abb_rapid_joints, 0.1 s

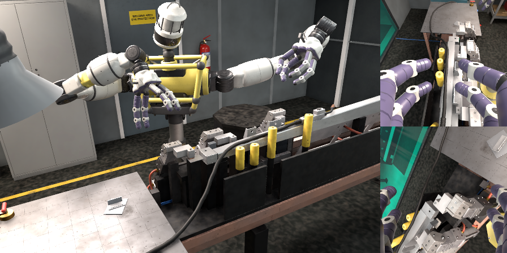R joints 97 22 -65 113 -101 91 26, 639 42 402, 46 36 -81, -30 -80 -53, 202, tips 29 -117 235, 29 117 235, -29 117 234, -29 -116 235. L joints 68 116 -37 102 -34 87 -137, 407 693 535, 48 -58 -65, -78 -63 -2, 58, tips 29 44 235, 29 -40 235, -29 -40 235, -29 40 235. Torso joints 612. Camera 1992 411 938, -91 -14 -40, -13 99 -5
T_ROB_R: MoveAbsJ [97.5,21.8,-65.2,113.2,-101.3,91.1,26.1], vmax, fine, tool0;
T_ROB_R: g_MoveTo 201.7;
T_ROB_R: Set_thumb [29.5,-116.8,234.7];
T_ROB_R: Set_index [29.5,116.8,234.9];
T_ROB_R: Set_middle [-29.5,116.7,234.4];
T_ROB_R: Set_ring [-29.5,-116.4,234.9];
T_ROB_L: MoveAbsJ [68.2,115.5,-36.9,102.0,-33.6,86.8,-136.5], vmax, fine, tool0;
T_ROB_L: g_MoveTo 58.0;
T_ROB_L: Set_thumb [29.5,43.8,234.8];
T_ROB_L: Set_index [29.5,-39.9,234.7];
T_ROB_L: Set_middle [-29.5,-39.9,234.7];
T_ROB_L: Set_ring [-29.5,39.6,234.6];
Set_torso [612.0];

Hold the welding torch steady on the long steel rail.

T_ROB_R: MoveAbsJ [96.7,21.1,-62.6,116.0,-101.6,87.1,25.2], vmax, fine, tool0;
T_ROB_R: Set_thumb [29.5,-116.6,235.1];
T_ROB_R: Set_index [29.5,116.7,235.0];
T_ROB_R: Set_middle [-29.5,117.1,234.3];
T_ROB_R: Set_ring [-29.5,-116.3,235.0];
T_ROB_L: MoveAbsJ [67.3,116.6,-37.6,99.8,-35.9,91.9,-139.9], vmax, fine, tool0;
T_ROB_L: g_MoveTo 47.0;
T_ROB_L: Set_thumb [29.5,39.8,233.8];
T_ROB_L: Set_index [29.5,-36.9,233.7];
T_ROB_L: Set_middle [-29.5,-36.9,233.7];
T_ROB_L: Set_ring [-29.5,36.6,233.6];
